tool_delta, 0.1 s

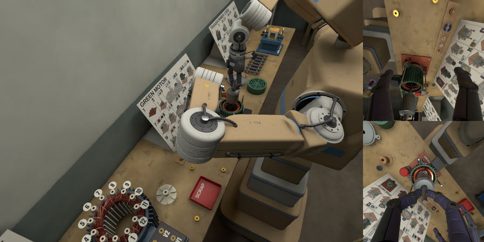R 172 599 701, 1 100 0, 27 0 -96, 5, tips 0 -9 146, 0 12 146. L 57 661 561, 11 94 32, -95 0 33, 126, tips 0 75 146, 0 -74 147. Base. Camera 862, -7 76 65, 100 9 0

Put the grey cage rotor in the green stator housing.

R499499502500500500495t500522488i500468481 L500500500t500500500i500500500 B500500500
